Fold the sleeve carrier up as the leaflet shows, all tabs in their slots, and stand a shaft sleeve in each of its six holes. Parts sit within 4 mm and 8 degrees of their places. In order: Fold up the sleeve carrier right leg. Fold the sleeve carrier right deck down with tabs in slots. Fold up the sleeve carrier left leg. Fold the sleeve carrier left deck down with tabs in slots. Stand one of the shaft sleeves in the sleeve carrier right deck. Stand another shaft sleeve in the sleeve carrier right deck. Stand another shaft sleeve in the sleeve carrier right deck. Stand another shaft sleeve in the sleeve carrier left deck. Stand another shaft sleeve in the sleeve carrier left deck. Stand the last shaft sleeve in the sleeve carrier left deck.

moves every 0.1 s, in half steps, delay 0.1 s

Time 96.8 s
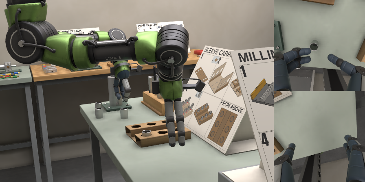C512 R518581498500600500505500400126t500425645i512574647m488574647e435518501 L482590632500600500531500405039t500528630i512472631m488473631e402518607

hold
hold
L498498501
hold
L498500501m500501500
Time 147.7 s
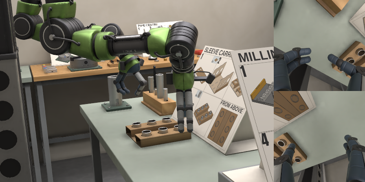C512 R529581523500600500490500401126t500425645i512574647m488574647e447518538 L491583621500600500574500433039t500529629i512473631m488472630e394514651

done
